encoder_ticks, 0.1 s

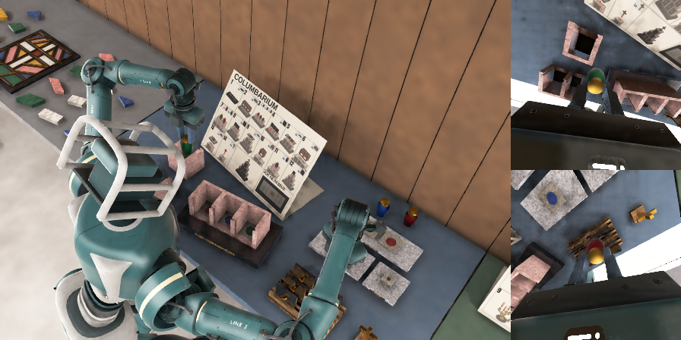R joints 130 60 -106 94 -69 108 -141, 430 -349 204, 0 0 -100, -9 -100 0, 28. L joints 135 58 -99 119 -55 104 -94, 324 233 211, 0 0 -100, 39 -92 0, 28. Torso joints 253. Base. Camera -144 -752 1308, 39 53 -75, 83 -56 4
3530,2736,839,3112,1260,3276,440,28,3582,2712,925,3400,1422,3236,979,28,253,0,0,2048

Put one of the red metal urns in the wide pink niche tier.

3546,2736,835,3159,1283,3267,464,22,3582,2638,927,3404,1450,3184,1047,21,255,0,0,2048
